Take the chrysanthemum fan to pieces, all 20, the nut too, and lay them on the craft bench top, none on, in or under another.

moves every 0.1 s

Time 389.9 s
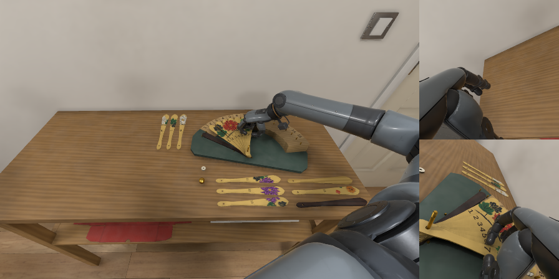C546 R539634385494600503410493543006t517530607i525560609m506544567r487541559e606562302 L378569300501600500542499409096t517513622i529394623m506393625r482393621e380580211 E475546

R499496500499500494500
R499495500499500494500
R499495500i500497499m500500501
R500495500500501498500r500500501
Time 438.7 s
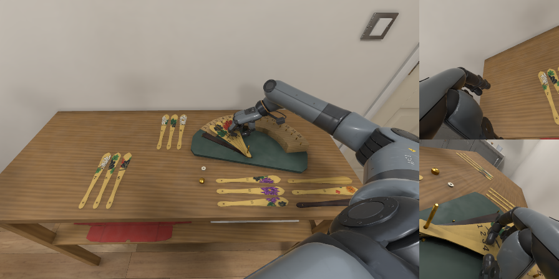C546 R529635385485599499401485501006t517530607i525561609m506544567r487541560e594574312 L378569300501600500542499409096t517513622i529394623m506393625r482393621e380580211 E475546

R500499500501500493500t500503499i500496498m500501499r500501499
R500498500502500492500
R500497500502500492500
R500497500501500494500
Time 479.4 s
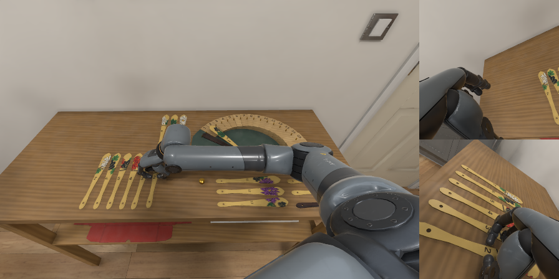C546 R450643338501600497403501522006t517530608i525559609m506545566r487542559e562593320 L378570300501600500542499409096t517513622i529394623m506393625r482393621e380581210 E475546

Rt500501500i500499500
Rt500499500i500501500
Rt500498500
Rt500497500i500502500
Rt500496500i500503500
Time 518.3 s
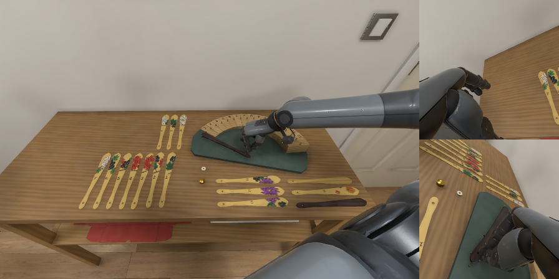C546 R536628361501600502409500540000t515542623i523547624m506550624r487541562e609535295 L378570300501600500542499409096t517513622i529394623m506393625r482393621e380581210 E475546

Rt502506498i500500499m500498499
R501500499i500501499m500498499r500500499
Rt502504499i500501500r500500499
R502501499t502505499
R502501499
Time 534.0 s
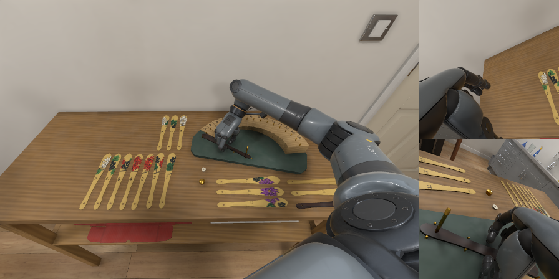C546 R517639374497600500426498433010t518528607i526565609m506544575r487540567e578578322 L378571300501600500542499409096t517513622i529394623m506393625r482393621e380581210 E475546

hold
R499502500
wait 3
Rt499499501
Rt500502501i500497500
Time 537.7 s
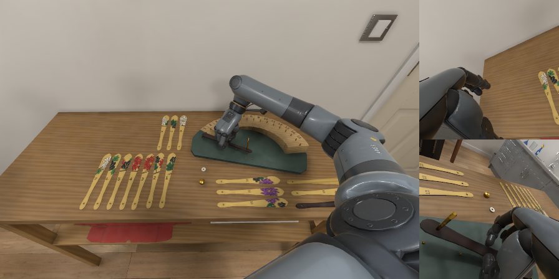C546 R517635374499600501426500433004t517531608i525559609m506545568r487542560e580576322 L378571300501600499542499409096t517513622i529394623m506393625r482393621e380581210 E475546

Rr500500499
Ri500496498
R500499499
R500497499
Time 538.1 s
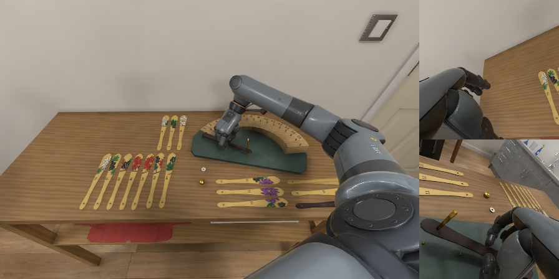C546 R517635373499600501426500433004t517531608i525559609m506545567r487542559e580576321 L378571300501600499542499409096t517513622i529394623m506393625r482393621e380581210 E475546

R501496500m500500499
R501495500
R501494499r500500499
R500495499
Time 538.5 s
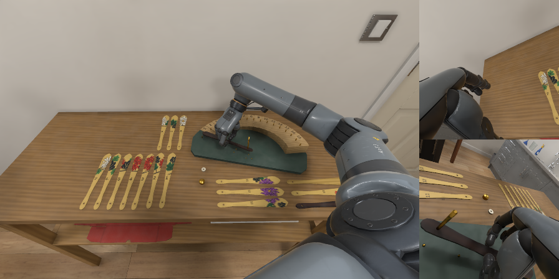C546 R517632373499600502426500433004t517531608i525559609m506545566r487542559e581575321 L378571300501600499542499409096t517513622i529394623m506393625r482393621e380581210 E475546

R500497500t501505498
R500498500m500500499
hold
R500499500
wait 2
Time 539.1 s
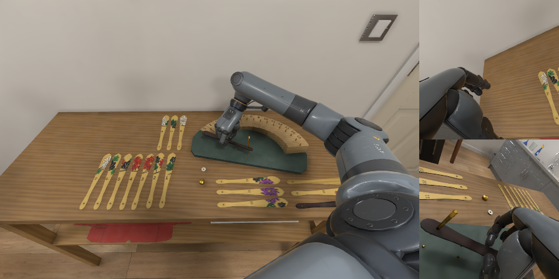C546 R517632373499600501426500433004t517531608i525559609m506544565r487542558e581575321 L378571300501600500542499409096t517513622i529394623m506393625r482393621e380581210 E475546

hold
R499499499501500501500
R499498498
R499497497501500501500
R497496495501502502500e508495497
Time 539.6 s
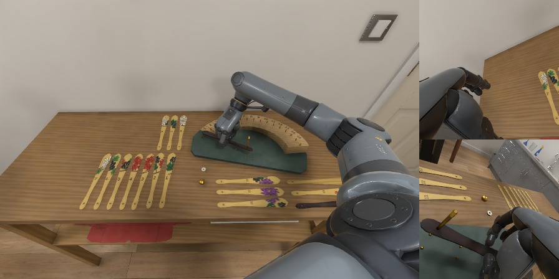C546 R517631373498600503426500433004t517531608i525559609m506544565r487542558e582575321 L378571300501600499542499409096t517513622i529394623m506393625r482393621e380581210 E475546

R494496493501503502500
R492496492501505502500
R489497491501506502500
R487499488501508501500
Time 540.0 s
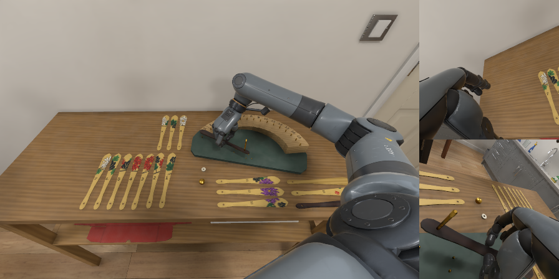C546 R513630369495600505421499438004t517531608i525559609m506544565r487542558e586573319 L378571300501600499542499409096t517513622i529394623m506393625r482393621e380581210 E475546

R486500487501510501500
R485500486500511501500
R484500486500511501500
R484501487500511500500
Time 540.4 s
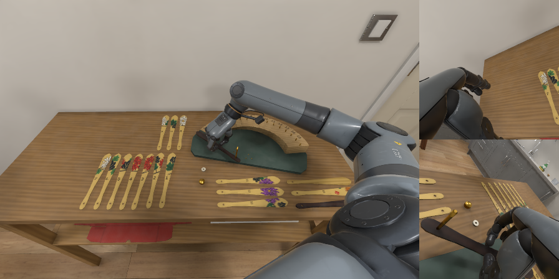C546 R506630363495600506412499452004t517531608i525559609m506544565r487542558e590574316 L378571300501600499542499409096t517513622i529394623m506393625r482393621e380581210 E475546

R485501487500511500500
R485501486500511501500
R485501487500511501500
R485501487500511501500
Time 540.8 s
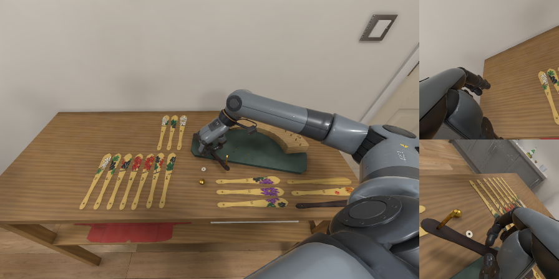C546 R500630358496600507406498467004t517531608i525559609m506544565r487542558e592574314 L378571300501600499542499409096t517513622i529394623m506393625r482393621e380581210 E475546

R485501487500511500500
R484502487500511500500
R483503486500511501500
R483504485500511501500
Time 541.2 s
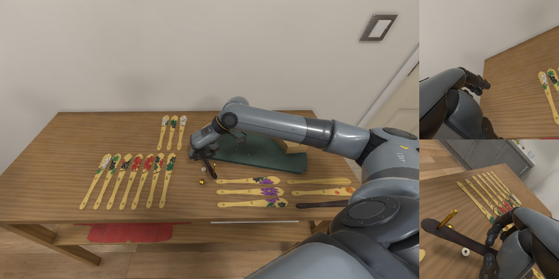C546 R492631352497600507401498484004t517531608i525559609m506544565r487542558e593575313 L378571300501600499542499409096t517513622i529394623m506393625r482393621e380581210 E475546

R482504485501510501500
R482506485500510500500e497507500
R482507485500510500500
R482506485501510501500
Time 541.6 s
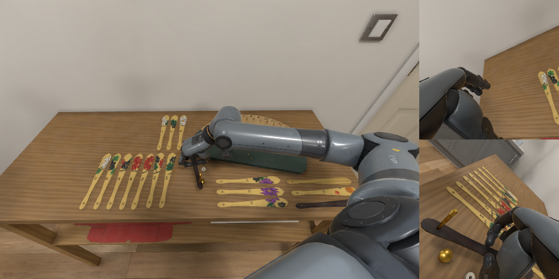C546 R484633345498600507400498500004t517531608i525559609m506544565r487542558e592578312 L378571300501600499542499409096t517513622i529394623m506393625r482393621e380581210 E475546

R483507485500510501500
R483507485500510501500
R485506487500509500500
R487507488500508500500
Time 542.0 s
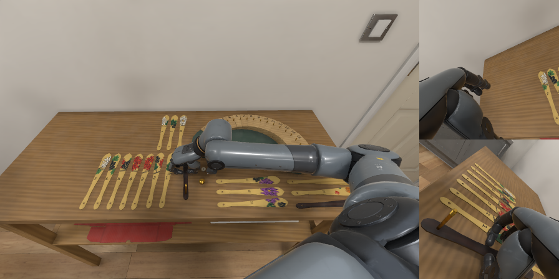C546 R477636339498600508401497514004t517531608i525559609m506544565r487542558e588586311 L378571300501600499542499409096t517513622i529394623m506393625r482393621e380581210 E475546

R488507491501507501500
R492507493501505501500
R496506495500503500500
R498506498
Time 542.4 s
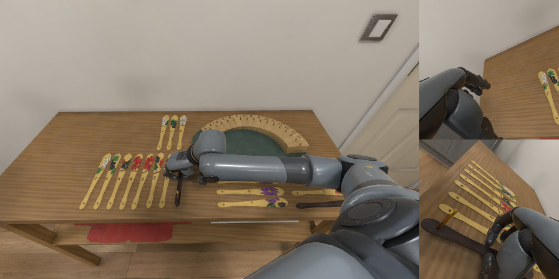C546 R473639336498600508403497522004t517531608i525559609m506544565r487542558e586592309 L378571300501600500542499409096t517513622i529394623m506393625r482393621e380581210 E475546

R499507500
R500506500
R500505500
R500504500
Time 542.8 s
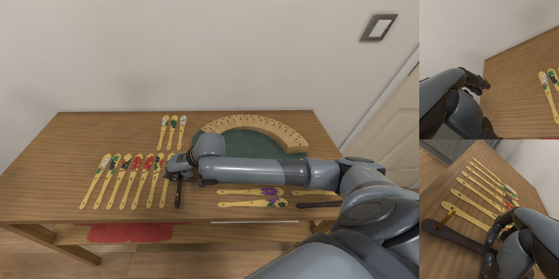C546 R473642336499600508403497522004t517531608i525559609m506544565r487542558e585593308 L378571300501600499542499409096t517513622i529394623m506393625r482393621e380581210 E475546

R500503500
R500502500501500499500
R500501499501500498500
R500501499
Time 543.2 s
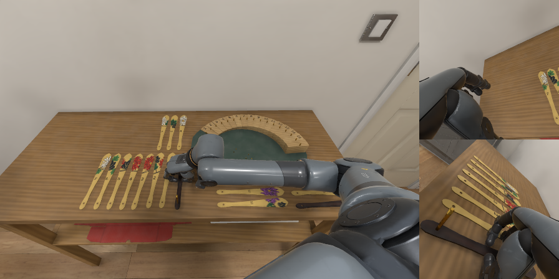C546 R473643336500600509403498522004t517531607i525559609m506544565r487542558e585593308 L378571300501600500542499409096t517513622i529394623m506393625r482393621e380581210 E475546

R500501500500500499500
hold
hold
hold
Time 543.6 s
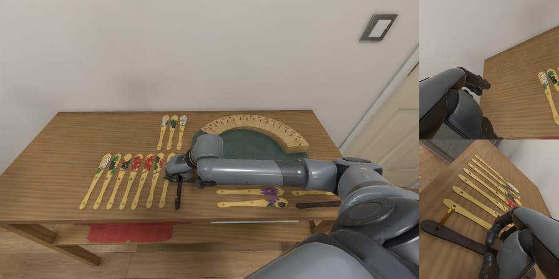C546 R473643336501600509403499522004t517531607i525559609m506544565r487542558e584593309 L378571300501600500542499409096t517513622i529394623m506393625r482393621e380581210 E475546

Rt501503499i500497499
Rt500501500i500499500
Rt500499500i500501500
Rt500498500
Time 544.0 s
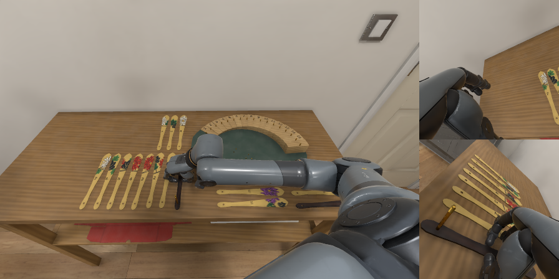C546 R473643336501600509403499522004t517531607i525559610m506544565r487542558e584593308 L378571300501600500542499409096t517513622i529394623m506393625r482393621e380581210 E475546

Rt500497500i500503500
Rt500497500i500503500
Rt500496500i500504500
Rt500498500i500504500
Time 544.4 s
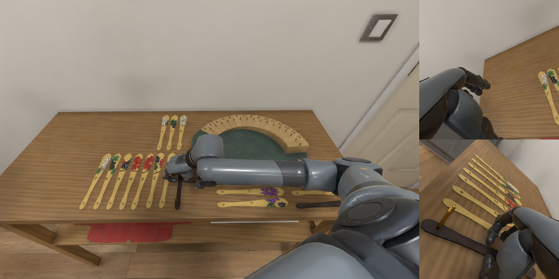C546 R473643336501600509403499522009t517528607i525562609m506544565r487542558e584594308 L378571300501600500542499409096t517513622i529394623m506393625r482393621e380581210 E475546

Ri500502500
hold
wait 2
R500499500
R500498500
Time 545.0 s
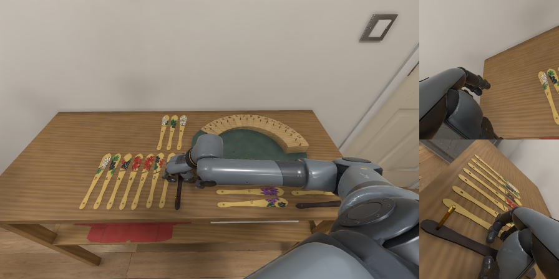C546 R473643336501600509403499522011t517527607i526564609m506544565r487542558e584594308 L378571300501600500542499409096t517513622i529394623m506393625r482393621e380581210 E475546

R500496500i500501500m500499504r500499503
R500493500m500500506r500499505
R501491500m500499507r500499506
R501489500m500500505r500499505
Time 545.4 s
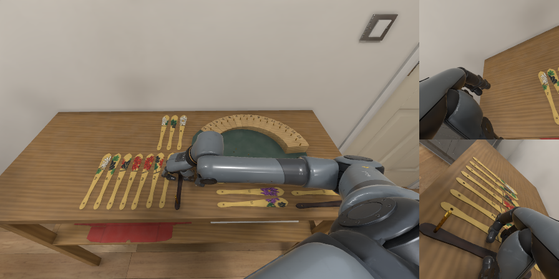C546 R473640336501600509403499522011t517527607i526565609m506543572r487541564e585592309 L378571300501600500542499409096t517513622i529394623m506393625r482393621e380581210 E475546

R501485500m500500504
R501482500r500500502
R502480499
R502479498
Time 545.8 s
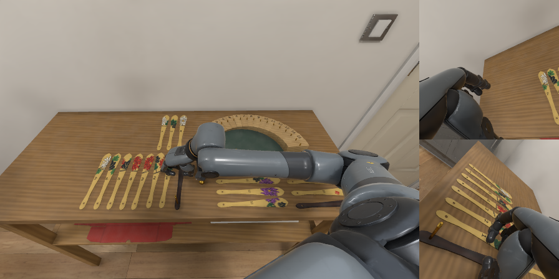C546 R474632335501600509403499522011t517527607i526565609m506544575r487540566e586589311 L378571300501600500542499409096t517513622i529394623m506393625r482393621e380581210 E475546

R501486499
hold
hold
hold
